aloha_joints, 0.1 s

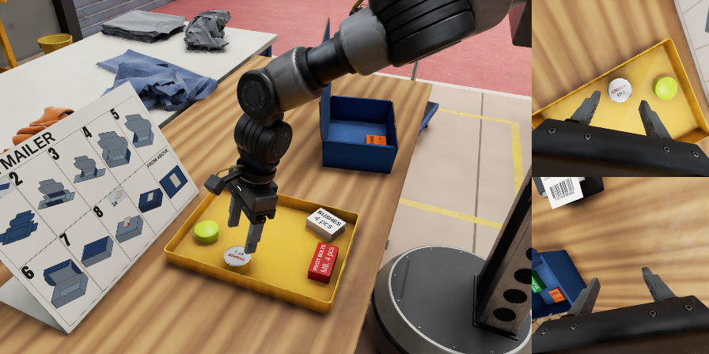R joints 85 44 -112 113 -54 -12 -27, 463 -245 131, 8 21 -97, 2 -98 -21, 74. L joints 84 58 -122 70 -48 -3 -23, 521 610 83, 14 17 -98, 77 -64 0, 68. Torso joints 872. Base. Camera 257 1105 635, 32 -73 -60, -92 -40 0
[1.459, 1.014, -2.135, 1.230, -0.835, -0.057, -0.410, 0.62, 1.479, 0.776, -1.947, 1.969, -0.951, -0.216, -0.471, 0.68, 0.872, 0.000, 0.000, 0.000]

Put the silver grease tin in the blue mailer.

[1.437, 0.994, -2.131, 1.140, -0.817, -0.013, -0.432, 0.62, 1.479, 0.778, -1.947, 1.972, -0.951, -0.216, -0.471, 0.68, 0.872, 0.000, 0.000, 0.000]
